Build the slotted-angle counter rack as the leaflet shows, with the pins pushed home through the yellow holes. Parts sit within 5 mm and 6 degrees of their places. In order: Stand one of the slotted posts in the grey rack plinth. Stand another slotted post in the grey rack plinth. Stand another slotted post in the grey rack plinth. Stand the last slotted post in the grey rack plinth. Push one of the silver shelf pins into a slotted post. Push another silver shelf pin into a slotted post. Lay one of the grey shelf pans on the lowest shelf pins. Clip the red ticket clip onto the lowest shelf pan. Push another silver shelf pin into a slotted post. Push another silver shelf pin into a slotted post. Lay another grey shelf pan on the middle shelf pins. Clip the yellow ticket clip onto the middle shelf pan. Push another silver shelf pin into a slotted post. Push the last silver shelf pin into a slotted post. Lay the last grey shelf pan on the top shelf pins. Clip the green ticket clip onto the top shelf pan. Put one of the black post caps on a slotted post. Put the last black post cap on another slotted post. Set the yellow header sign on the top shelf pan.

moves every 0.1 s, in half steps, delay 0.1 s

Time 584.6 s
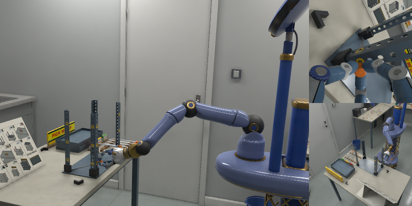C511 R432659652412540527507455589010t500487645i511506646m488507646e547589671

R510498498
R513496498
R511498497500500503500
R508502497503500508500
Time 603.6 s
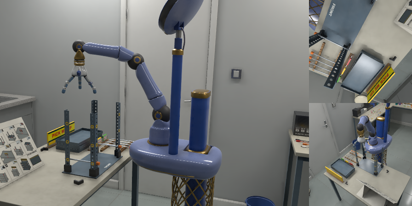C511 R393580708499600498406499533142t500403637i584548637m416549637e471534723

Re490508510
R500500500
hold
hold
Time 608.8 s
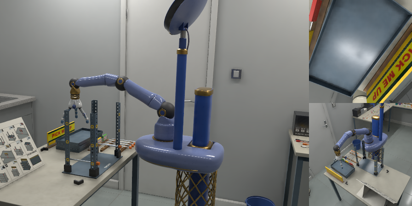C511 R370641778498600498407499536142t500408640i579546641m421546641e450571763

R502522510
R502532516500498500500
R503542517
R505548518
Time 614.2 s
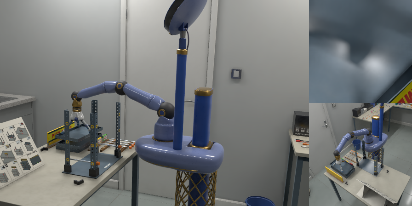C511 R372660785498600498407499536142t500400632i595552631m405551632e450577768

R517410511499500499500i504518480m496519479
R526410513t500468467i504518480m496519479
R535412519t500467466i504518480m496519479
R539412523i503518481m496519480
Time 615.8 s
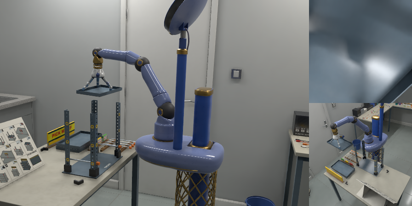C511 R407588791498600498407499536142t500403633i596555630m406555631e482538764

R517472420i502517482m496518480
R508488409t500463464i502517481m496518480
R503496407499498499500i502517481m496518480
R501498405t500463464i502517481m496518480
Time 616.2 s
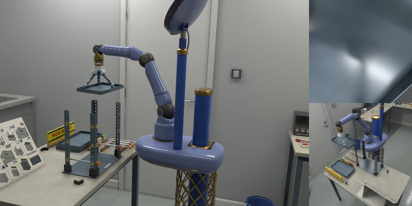C511 R410585772499600498406499535142t500403633i596555630m406555631e488532755

R501500405499498499500i502517481m496518480
R502500404499498499500t500463464i502517481m496517480
R503498407i502517481m496517480
R504496405499496499500t500463463i502517481m496517480
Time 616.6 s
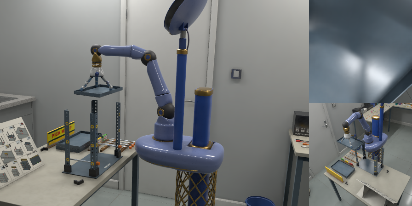C511 R410585751499600498406500534142t500403633i595555630m406555631e490529747

R504496405t500463463i503517481m496517480
R503498407t500463464i503517481m496517480
R503498407499498499500t500463464i503517481m496517480
R503498407i503517481m496517480e491502486
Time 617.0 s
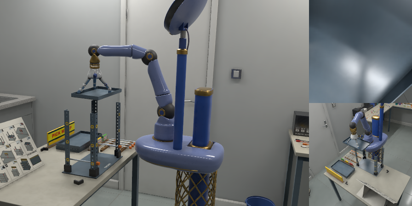C511 R411585733500600498405500533142t500403633i595555630m406555631e491528742

R503500407500496500500t500463463i503517481m496517480
R500504407t500463463i503517481m496517480
R498510408i503517481m496517480
R498520408t500463463i503517481m496517480
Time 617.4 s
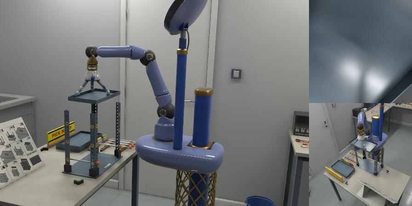C511 R411586712500600499405500531142t500403633i595555630m406555631e488528738

R500526424i503517481m496517480
R500530448t500463463i503517481m496517480
R501522473t500463463i503517481m496517480
R501510490t500464464i503517481m496517480
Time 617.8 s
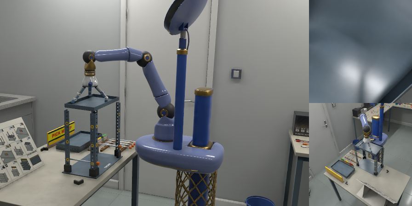C511 R411593697500600499405500531142t500403632i595555630m406555631e483530734

Rt500464465i503517481m496517480
Rt500464465i503517481m496516480
Rt500464465i503517481m496516480
R501498501499500499500t500464465i503517481m496516480
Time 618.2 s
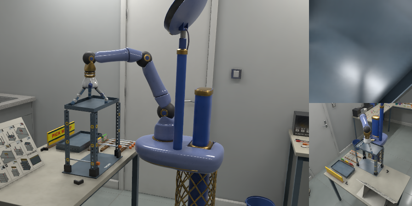C511 R411594697500600498405500531142t500403632i595555630m406555631e483530734

R506498500498500496500t500464465i503517481m496516480
R506500500497500494500t500464465i503517481m496516480
R504500501t500464465i503517481m496516480
R501500501t500464465i503517482m496516481
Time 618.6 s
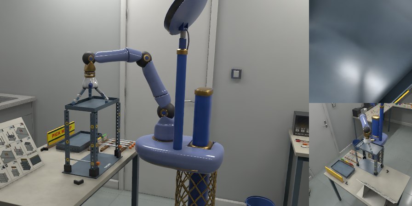C511 R412594696502600497405503531142t500403632i595555630m406555631e483530734

R503500500t500464465i503517482m495516481
R500502500t500464465i503517482m495516481
R500504500t500464465i503517482m495516481
R501504501t500464465i503516482m495516481
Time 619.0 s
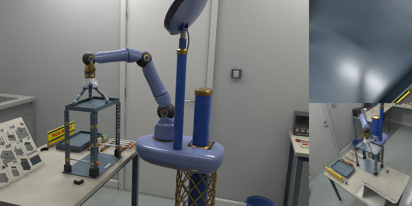C511 R412595696502600497405503531142t500403632i595555630m406555631e483530735

R501504501t500464465i503516482m495516481
R500504500t500464465i503516482m495516481
R500506500t500464465i503516481m495516480
R501506501t500464465i503516482m495516481
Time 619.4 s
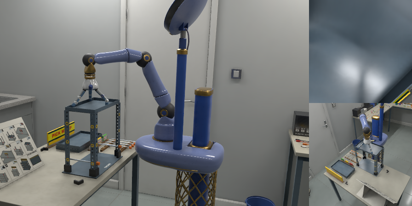C511 R412596696502600497405503531142t500403632i595555630m406555631e483530735

R501504501t500464465i503516482m495516481
R500504500t500464465i503516482m495516481
R500504500t500464465i503516482m495516481
R500502500t500464465i503516482m495516481
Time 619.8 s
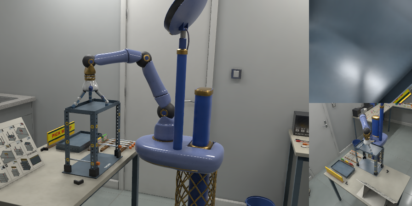C511 R412598696502600497405503531142t500403632i595555630m406555631e483530735

Rt500464465i503516482m495516481
Rt500464465i503516482m495516481
Rt500464465i503516482m495516481
Rt500464465i503516482m495516481
R503502500t500464465i503516482m495515481
R503512500t500464465i503516482m495515481
R501522501t500464465i503516482m495515481
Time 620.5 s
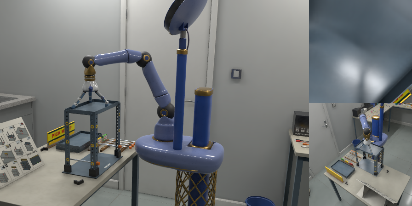C511 R413599696502600497405503531142t500403632i595555630m406555631e483530735

R501532501t500464465i503516481m495516481
R501538501t500464465i503516481m495516481
R500540500t500464465i503516481m495516481
R500542500t500464463i503516481m495516480
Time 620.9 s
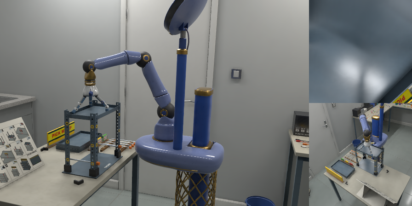C511 R413607696502600497405503531142t500403633i595555630m406554631e482531735

R500540500t500464463i503516481m495516480e489506509
R503540500t500464463i504516481m495516480
R501540501t500464464i504516481m495516480
R500538500t500464464i504516481m495516480
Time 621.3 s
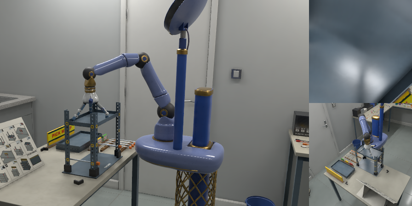C511 R413617697502600497405503531142t500403631i595555630m406554631e479532736

R501538499t500464464i504516481m495516480
R500538500t500464464i504516481m495516480
R500540500t500464464i504516481m495516480
R501536501t500464464i504516481m496516480
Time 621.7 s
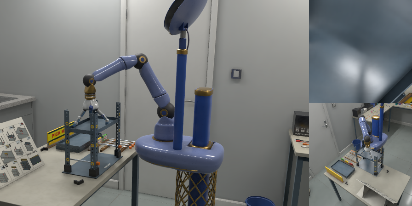C511 R413627696502600497405503531142t500403631i595555630m406554631e476534737

R503526500t500464464i504516481m496516480
R503514500t500464464i504516481m496516480
Rt500464464i504516481m496516480
Rt500464464i504516481m496516480
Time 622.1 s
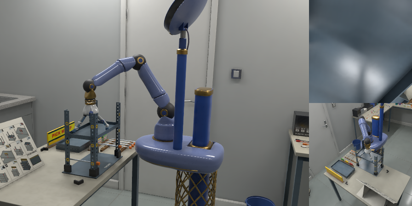C511 R413632696502600497405503531142t500403631i595555630m406554631e475535737

Rt500464464i504516481m496516480
Rt500464464i504516481m496516480
R500502500t500464464i504516481m496516480
R500512500t500464464i504516481m496516480
R500522500t500464464i504516481m496517480
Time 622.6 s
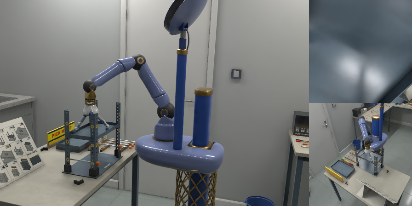C511 R413633696502600497405503531142t500403631i595555630m406554631e474535737

R500532500t500464464i504516481m496517480
R500538500t500464465i504516481m496517480
R500538500t500464465i504516481m496517480
R501538501t500464464i504516481m496517480
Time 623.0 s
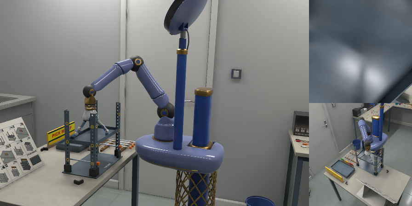C511 R413641696502600497405503531142t500403631i595555630m406554631e471537737

R501538501t500464464i504516481m496517480
R503538500t500464464i504516481m496517480
R501540501t500464465i504516481m496517480e480516506
R500540500t500464465i504516481m496517480
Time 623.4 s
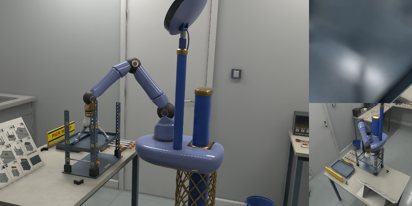C511 R413651696502600497405503531142t500403631i595555630m406554631e466541737

R500538500t500464465i504516481m496517480
R500534500t500464464i504516481m496517480
R501524501t500464464i504516481m496517480
R503516503t500464465i504516481m496517480
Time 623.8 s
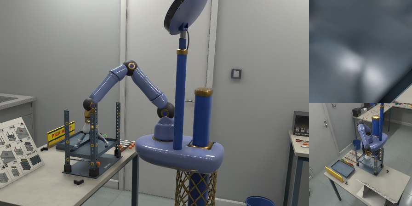C511 R413659696502600497405503531142t500403631i595555630m406554631e462545736

R501510501t500464465i504516481m496517480
R500506500t500464465i504516481m496517480
R500504500t500464464i504516481m496517480
R500502500t500464464i504516481m496517480
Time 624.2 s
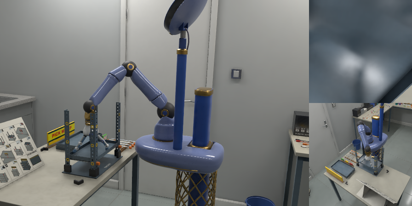C511 R413662697502600497405503531142t500403631i595555630m406554631e461545736

R500502500t500464465i504516481m496517480
Rt500464465i504516481m496517480
Rt500464465i504516482m496517481
Rt500464465i504516482m496517481
Rt500464465i504516482m496517481
Rt500464464i504516481m496517480
Rt500488497i496502499m504503498
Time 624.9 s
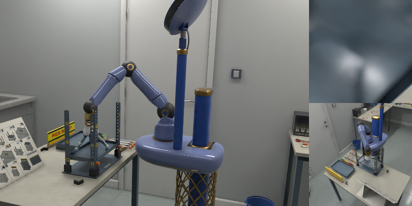C511 R413662697502600497405503531142t500403631i595555630m406554631e461546736

R500498500t500500506i490495505m510496504
R500496500t500502507i489494507m510495506
R501494499t500501503i491494507m509494507
R503490500t500504503i496497504m504496504
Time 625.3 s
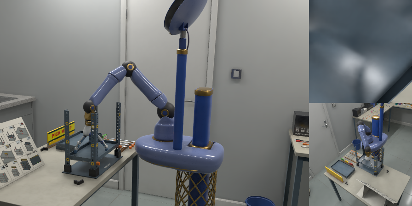C511 R413662697502600497405503531142t500403637i586551635m414551635e461545736

R501488501t500501501i499499501m501499501
R499484501t500514507i485491508m515491508
R499478501t500502501i498498502m502499502
R500480500t500507503i491494505m509495505
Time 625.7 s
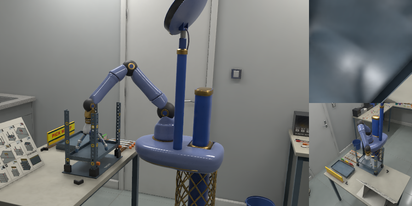C511 R413658697502600497405503531142t500410642i578545641m422545641e462544736

Rt500495497i505503497m495503497
Rt500496498
hold
hold
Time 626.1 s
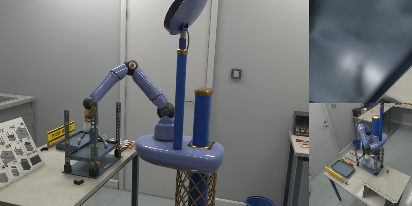C511 R413657697502600497405503531142t500407640i580546640m420546640e463543737

R500478500500492503500t500507504i496498503m503498503
R500456500502484504500t500513507i491495507m508495507
R501436501502476504500t500513507m509495507
R500428506500470503500t500509504i490494505m511494505
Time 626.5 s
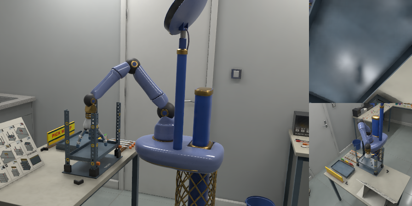C511 R413648697500600497402500520142t500417646i575543644m425543644e468539737

R500430508500466503500t500505501i489494502m513493502
R499440510500464500500t500504500i490494501m511494501e523486519
R498444511501464499500t500503500i490494500m510494500
R498448514501466499500t500505500i490494500m509494500
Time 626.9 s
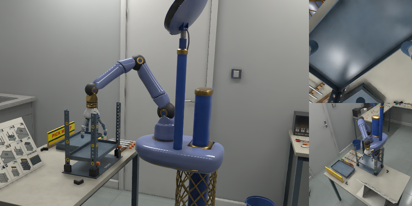C511 R413634699499600497400499493130t500424647i562536647m439536647e475535740

R499446513500466500500t500509500i490494500m509494500
R498446511499466499500t500510500i490494500m509495500
R498446511500466497500t500509500i490494500m510495500
R499448513501466499500t500508500i490494500m510495500
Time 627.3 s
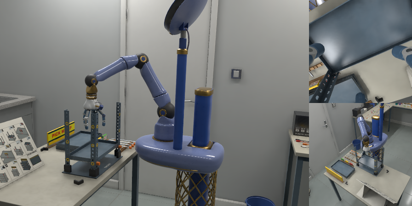C511 R413622702500600497406499467104t500435647i550529647m450529647e479533742

R498446514500466500500t500508500i490494500m510494500
R498446514500466500500t500509500i490494500m510494500
R496446516501466499500t500509500i490494500m510494500
R496446519501466499500t500509500i489494500m510494500
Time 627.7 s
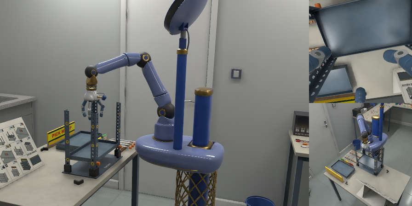C511 R413610706501600497417499444080t500445647i538522647m462522647e482532744

R498442526500464500500t500509500i489494500m511494500e509498514
R498438534500466500500t500510500i489494500m511494500
R498434540501466499500t500511500i495497500m505497500
R497436541501466499500t500512500i495497500m505497500
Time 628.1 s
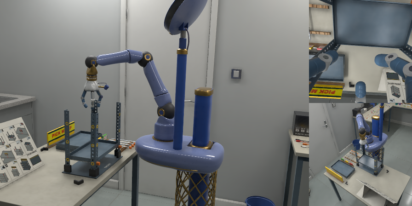C511 R412598712501600498433499426056t500455647i528516647m472516647e484531746

R496446551500466500500t500513500
R493458560500466500500t500504499i495497499m505497499
R490474570501466499500t500513496i483490493m517490493
R486490577501466499500t500505500i500501500m500500499
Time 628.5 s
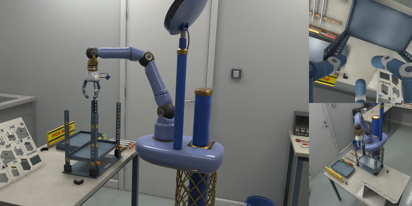C511 R411587724502600498455499411042t500467647i523513646m477514647e486531749

R487498581500464500500t500509498i493496497m507496497
R489500585500464500500t500499502i509505503m491505503e494516541
R489500585503466500500t500498501e491520541
R486504585503466500500
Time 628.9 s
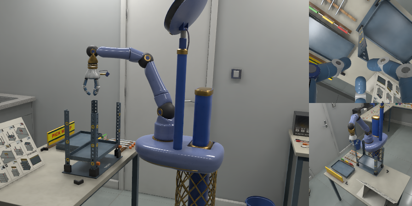C511 R408586745503600499484499401034t500473646i521512646m479513646e485535759

R489516580500466500500
R488532574500466500500
R489558556501470501500
R490580534501476501500
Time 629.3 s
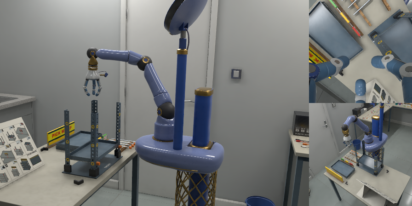C511 R404594761503600499509499400040t500472647i524514646m476514646e483540768

R494594521501482501500
R495596514501486501500
R496598507e491524530
R497594500500498500500
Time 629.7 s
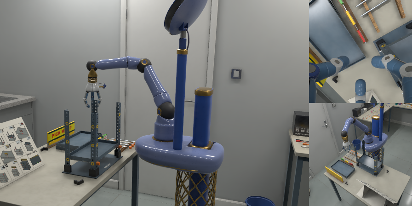C511 R403615765503600500520499402040t500472647i524514646m476514646e482545774

R499594499
R500594497
R500596497
R500596497
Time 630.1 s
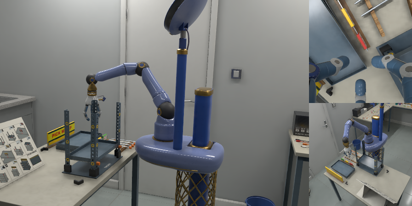C511 R403634765504600500520499402040t500472647i524514646m476514646e479549777

R500594497e478534518
R500592497e475536518
R500576497e479530513
R501552499e486520506
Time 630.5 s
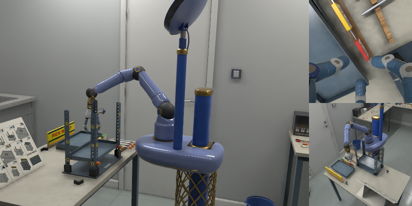C511 R403655764504600500520499402040t500472647i524514646m476514646e473556781

R501528499e494510503
Re499502501
hold
hold
hold
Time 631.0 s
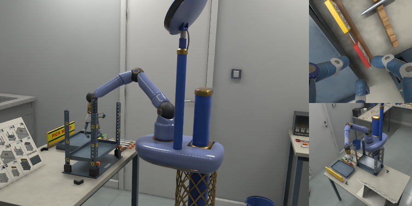C511 R403660764503600500520499402040t500472647i524514646m476514646e471559782

hold
R501506499
R501516499
R501526499
R500532500
